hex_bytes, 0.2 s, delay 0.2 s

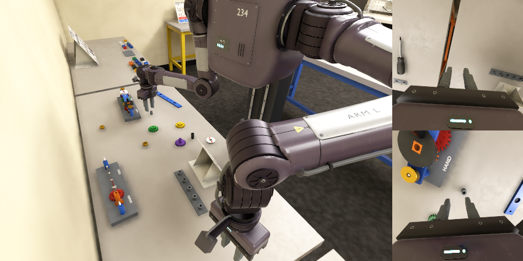R -259 639 1066, 0 100 0, 52 0 86, 36. L 79 488 227, 0 100 0, -60 0 80, 28. Base. Camera 699, 0 60 80, 100 0 0

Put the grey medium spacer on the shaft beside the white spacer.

8058138C6800800800ABB8018047FF800800800BF2800800800
